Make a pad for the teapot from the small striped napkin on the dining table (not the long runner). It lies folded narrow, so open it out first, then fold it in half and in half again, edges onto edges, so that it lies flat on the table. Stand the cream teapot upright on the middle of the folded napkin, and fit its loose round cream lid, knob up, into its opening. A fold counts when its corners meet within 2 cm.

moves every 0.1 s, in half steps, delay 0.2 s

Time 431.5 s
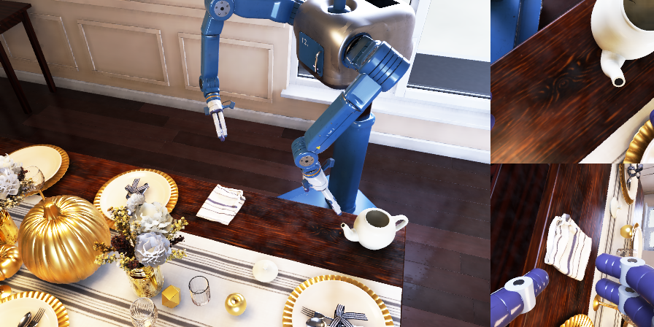C543 R471762578523558422508418443038t500472645i512527646m488527646e479649637 L563754481537593508547489412126t500575646i512426647m488426647e595635485

R498496525510498507500 L587516481513528481500
R497498531510498507500 L587524490514524484500
R497498531510498507500 L586532499513520486500
R497496527508498506500 L581536505510516487500
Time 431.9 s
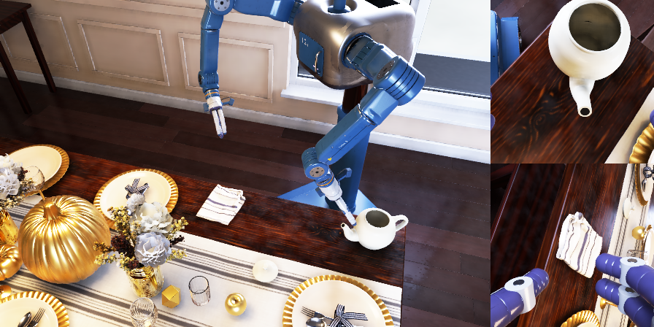C543 R470762582522564427513423437038t500472645i512527646m488527646e479645640 L578758476548587508526494404126t500575646i512426647m488426647e605644481

R499498522507498505500 L568530508509514489500
R500498515505498504500 L551520507506510492500
L531506505
L518496504501500498500
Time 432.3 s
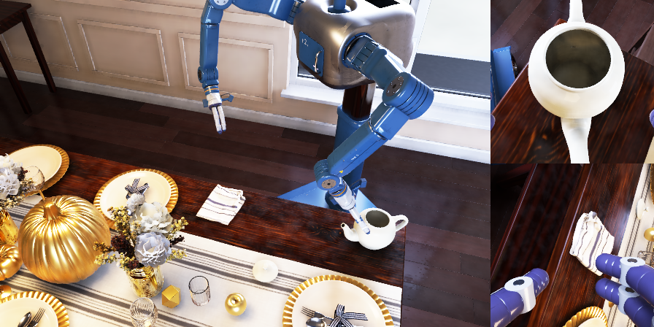C543 R469762588521569431517428433038t500472645i512527646m488527646e479642644 L591766476556583508514500401126t500575646i512426647m488426647e608651479

hold
L514490502
hold
hold
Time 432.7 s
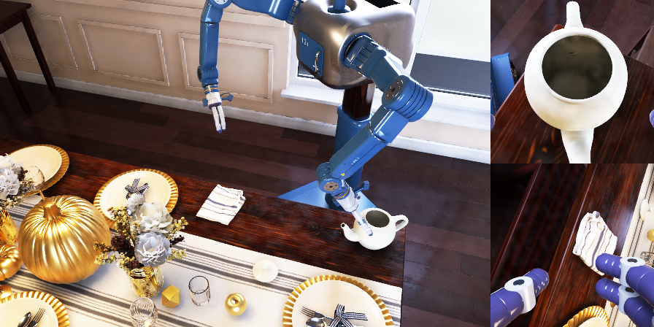C543 R469762588521570431518428433038t500472645i512527646m488527646e479642644 L592767477556582508514500401126t500575646i512426647m488426647e608651479

R505498504
L515490500
hold
hold
